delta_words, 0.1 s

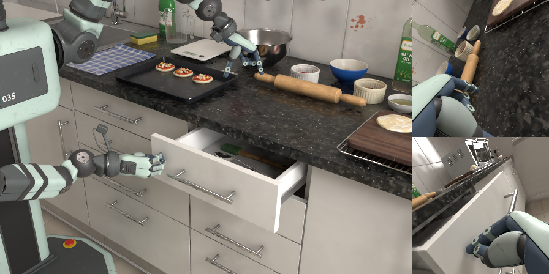R -118 612 1069, 61 21 77, 78 0 -62, 0, tips 11 42 101, 17 36 103, 3 42 105, -10 42 102. L 104 425 1201, 0 100 0, -98 0 -20, 61, tips 13 10 103, 13 -89 104, 5 -37 62, -8 -34 55. Camera 1391, 0 46 89, 100 0 0

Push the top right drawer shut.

R right 11 away 13t508528480i498484490m501489493r500500500 L right 0 open 1t501499500i500500500m500500500r500500500
